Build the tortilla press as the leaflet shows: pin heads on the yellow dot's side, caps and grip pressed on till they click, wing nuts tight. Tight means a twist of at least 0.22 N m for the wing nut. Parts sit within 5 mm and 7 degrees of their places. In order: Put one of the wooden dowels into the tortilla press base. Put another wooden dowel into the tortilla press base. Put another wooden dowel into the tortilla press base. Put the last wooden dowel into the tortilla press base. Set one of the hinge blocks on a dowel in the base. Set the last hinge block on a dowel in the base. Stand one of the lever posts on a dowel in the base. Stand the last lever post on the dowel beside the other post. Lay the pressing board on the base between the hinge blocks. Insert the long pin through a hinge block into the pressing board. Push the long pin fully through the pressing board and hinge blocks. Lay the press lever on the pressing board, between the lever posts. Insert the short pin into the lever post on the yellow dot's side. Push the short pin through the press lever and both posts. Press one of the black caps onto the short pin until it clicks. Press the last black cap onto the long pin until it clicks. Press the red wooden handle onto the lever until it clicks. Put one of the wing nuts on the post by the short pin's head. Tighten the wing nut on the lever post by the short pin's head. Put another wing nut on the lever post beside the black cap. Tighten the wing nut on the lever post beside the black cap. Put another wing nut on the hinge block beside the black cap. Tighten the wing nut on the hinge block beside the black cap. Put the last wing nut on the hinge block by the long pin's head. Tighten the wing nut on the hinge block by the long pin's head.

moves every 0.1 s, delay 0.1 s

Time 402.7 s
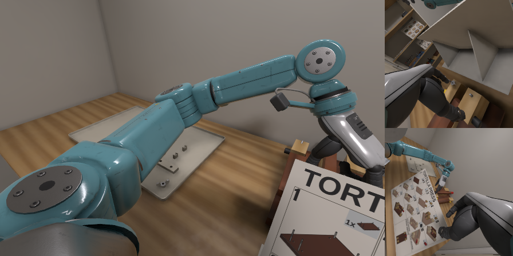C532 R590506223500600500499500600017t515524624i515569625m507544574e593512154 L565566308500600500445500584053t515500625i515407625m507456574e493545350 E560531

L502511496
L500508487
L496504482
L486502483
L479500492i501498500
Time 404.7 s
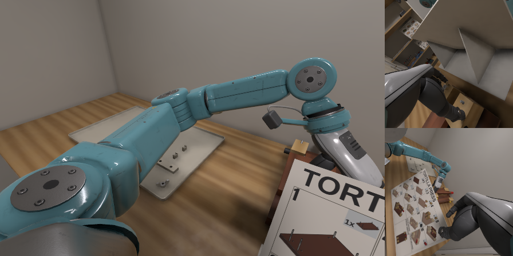C532 R590506223500600500499500600017t515524624i515569625m507544574e593512154 L560571304500600500445500583055t515500625i513403625m507456574e488548352 E560531

L509500521i502505501e501497500
L519500514i500507501
L524500503i499507501
L523500491i498505501
L514500481i497500500
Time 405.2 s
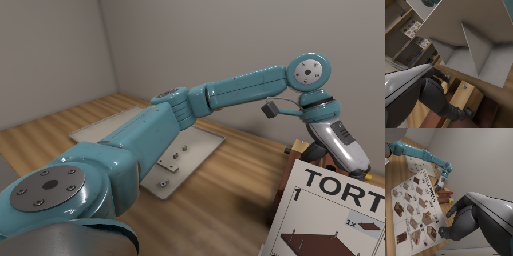C532 R590506223500600500499500600017t515524624i515569625m507544574e593512154 L564571311499600500446500584052t515500625i517409626m507456574e490547351 E560531

L502500476
L490500479i498494499
L480501486i500493499
L476500498i501494499
L479500510i502497500
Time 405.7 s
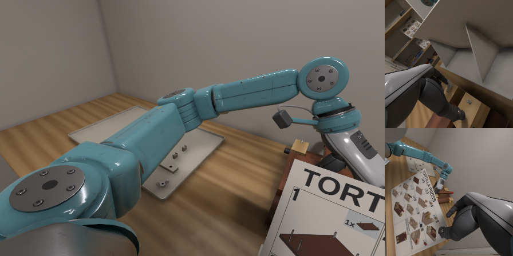C532 R590506223500600500499500600017t515524624i515569625m507544574e592512154 L564571303500600500445500583053t515500625i513408625m507456574e492548350 E560531

L488500519
L500500523i502503501
L512500520i501506501e504497499
L521500511i500507501
L524500500i499507501
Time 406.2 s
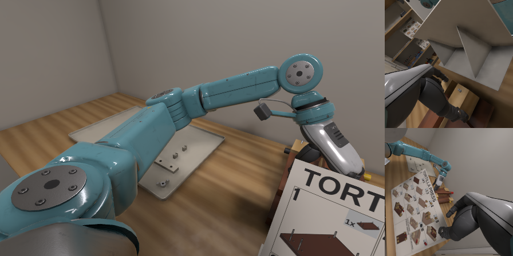C532 R590506223500600500499500600017t515524624i515569625m507544574e593512154 L560571311500600500445500584056t515500625i517402625m507456574e487548352 E560531

L521500487
L511500479i498499499
L499500476i498496499
L487500480i498493499
L478501489i500493499
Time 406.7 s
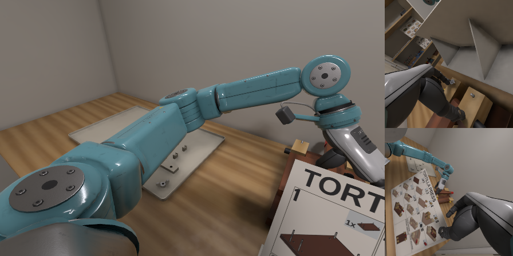C532 R590506223500600500499500600017t515524624i515569625m507544574e592512154 L567571305500600500445500583050t515500625i515413626m507456574e494547349 E560531

L477500501i501495500
L481500514i502498500
L491500521i502501501
L503500523i502504501
L515500517i501507501e508497498
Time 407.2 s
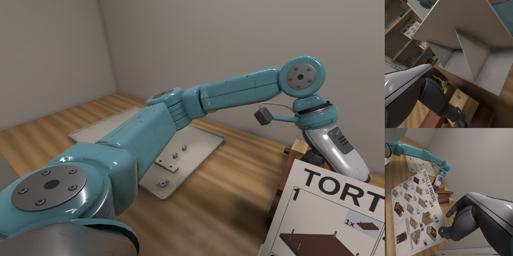C532 R590506223500600500499500600017t515524624i515569625m507544574e593512154 L558571307500600500445500583056t515500625i515400624m507456574e486548352 E560531

L523500508i499508501e517496495
L523500497i498507501
L516500485
L507500481i498499500
L500500484i498495499
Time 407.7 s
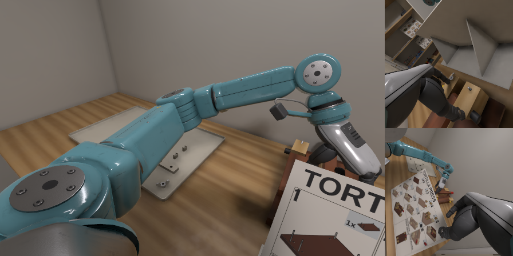C532 R591506223500600500499500600017t515524624i515569625m507544574e593512154 L567571309499600500445500584050t515500625i516413626m507456574e493547350 E560531

L497500489i499492499
L495501491i499490499
L495501492i500489499
Li502489499
Li503490499
